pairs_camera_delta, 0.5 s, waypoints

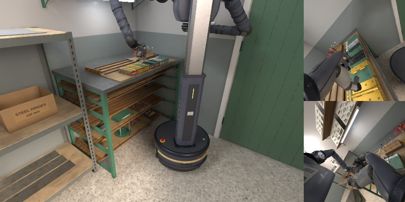R 291 -634 1423, -60 28 -75, -79 -28 54, 45, tips 15 17 124, 21 77 125, 4 77 125, -12 78 122, -27 80 109. L -84 -338 1417, 2 79 61, -53 52 -67, 29, tips 16 -16 107, 16 -77 108, 7 -43 74, -10 -41 63, -21 -39 59. Base. Camera 1314, 1 -89 -46

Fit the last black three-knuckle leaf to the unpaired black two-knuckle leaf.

R: position x=+0 y=+0 z=+0 grip=+1 thumb thumb_x=+0 thumb_y=-1 thumb_z=+0 index index_x=+0 index_y=+1 index_z=+0 middle middle_x=+0 middle_y=+0 middle_z=+0 ring ring_x=+0 ring_y=+0 ring_z=+0 little little_x=+0 little_y=+0 little_z=+0 | L: position x=+35 y=-67 z=+111 rotation rx=+5.5 ry=+0.7 rz=+0.6 grip=+1 thumb thumb_x=+0 thumb_y=+0 thumb_z=+0 index index_x=+0 index_y=+0 index_z=+0 middle middle_x=+0 middle_y=+0 middle_z=+1 ring ring_x=+0 ring_y=+0 ring_z=+3 little little_x=+0 little_y=+0 little_z=+1 | base forward=+0 left=+0 turn_left=+0.0
